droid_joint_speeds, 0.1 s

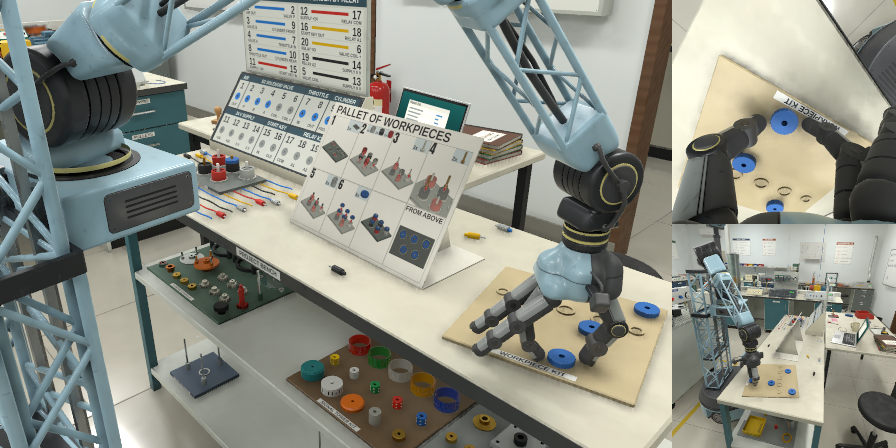R joints 74 57 25 92 -34 40 -156, 457 -598 32, -1 1 -100, -57 82 1, 48, tips 0 -36 176, 30 125 157, 0 35 178, -30 123 158. Torso joints 582. Base. Camera -310 -841 566, 68 62 -41, 67 -74 -1

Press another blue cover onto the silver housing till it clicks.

[0.00, 0.00, 0.00, 0.00, 0.00, 0.00, 0.00, 0.80, 0.000, 0.031, 0.000, 0.000, 0.000, 0.000, 0.000, -0.037, 0.000, 0.000, 0.000, 0.000, 0.000, 0.000, 0.000, 0.00]
